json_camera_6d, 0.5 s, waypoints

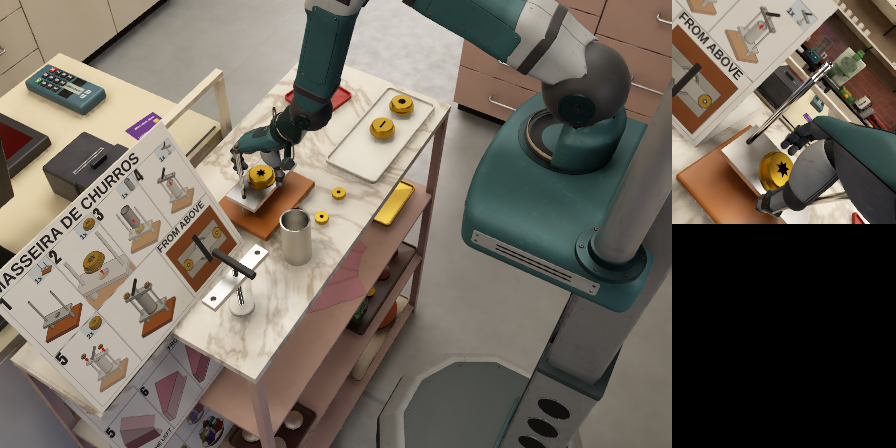R -153 -99 1413, 0 62 78, -91 -33 26, 71, tips 15 4 125, 21 90 125, 4 90 125. Base. Camera 1135, 0 -62 -78
{"arm": {"position": [-0.153, -0.099, 1.413], "rotation": [-0.421, 0.711, -0.563, -0.907, -0.330, 0.261], "gripper": 0.071, "thumb": [0.015, 0.004, 0.125], "index": [0.021, 0.090, 0.125], "middle": [0.004, 0.090, 0.125]}, "base": [0.000, 0.000, 0.000]}

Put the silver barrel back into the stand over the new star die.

{"arm": {"position": [-0.152, -0.106, 1.406], "rotation": [-0.421, 0.711, -0.564, -0.907, -0.330, 0.261], "gripper": 0.070, "thumb": [0.015, 0.005, 0.125], "index": [0.021, 0.089, 0.125], "middle": [0.004, 0.090, 0.125]}, "base": [0.000, 0.000, 0.000]}
